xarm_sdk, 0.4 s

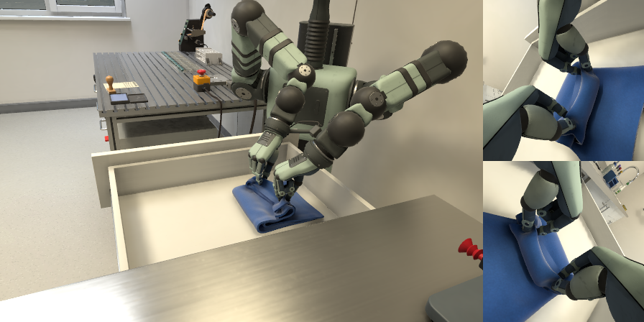R 478 -5 814, -1 -1 -100, 94 -34 0, 0, tips 12 37 104, 13 51 105, 6 38 53, -8 36 47. L 532 68 815, -1 -1 -100, -33 94 -1, 0, tips 12 -36 104, 13 -51 105, 6 -38 53, -8 -36 47. Camera 1155 200 1221, -83 -32 -45, -38 92 4
right.set_servo_cartesian([477.8, -4.9, 813.5, -179.7, 0.6, 70.4])
right.set_gripper_position(0)
right.move_thumb(11.7, 36.9, 104.1)
right.move_index(13.1, 50.8, 105.0)
right.move_middle(5.7, 38.0, 52.6)
right.move_ring(-8.5, 35.9, 46.7)
left.set_servo_cartesian([532.4, 67.5, 814.6, -179.7, -0.6, -160.4])
left.set_gripper_position(0)
left.move_thumb(12.5, -36.5, 103.7)
left.move_index(13.0, -50.8, 105.4)
left.move_middle(5.8, -37.9, 52.8)
left.move_ring(-8.4, -35.9, 47.0)

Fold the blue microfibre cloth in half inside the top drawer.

right.set_servo_cartesian([510.5, -37.3, 866.2, -181.5, 0.5, 69.8])
right.move_thumb(18.1, 72.1, 81.2)
right.move_index(20.7, 15.9, 83.7)
right.move_middle(5.7, 37.5, 52.8)
right.move_ring(-8.5, 35.7, 47.0)
left.set_servo_cartesian([568.8, 32.7, 866.8, -178.4, 0.4, -160.5])
left.move_thumb(18.3, -70.0, 81.1)
left.move_index(20.9, -15.8, 82.8)
left.move_middle(5.8, -37.9, 52.7)
left.move_ring(-8.4, -35.9, 46.9)
